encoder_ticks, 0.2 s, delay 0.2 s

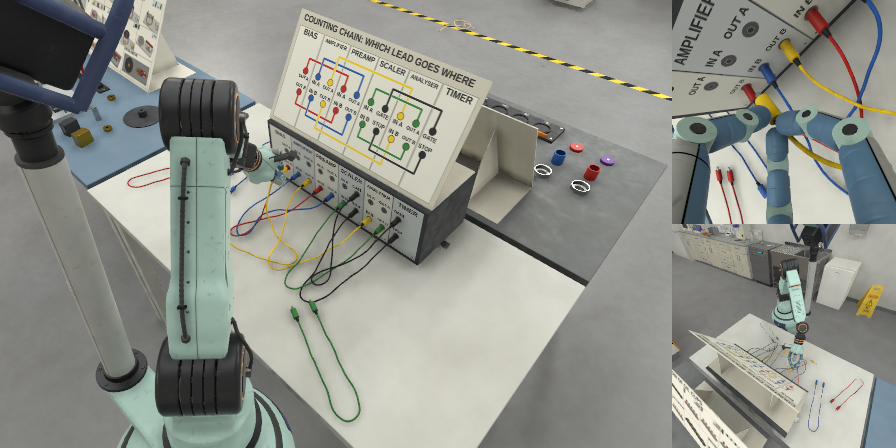R joints -46 27 108 98 -23 103, 471 384 139, 61 17 -77, -75 -19 -64, 8, tips 0 -21 147, 8 -3 141, -6 -3 140. Torso joints 280. Base. Camera -130 -355 925, 52 46 -72, 66 -75 0
1526,2353,3273,3165,1782,3215,8,0,-21,147,8,-3,141,-6,-3,140,280,0,0,2048

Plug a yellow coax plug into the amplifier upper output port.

1528,2418,3201,3150,1664,3338,14,0,-20,147,-11,-6,128,12,-6,128,280,0,0,2048
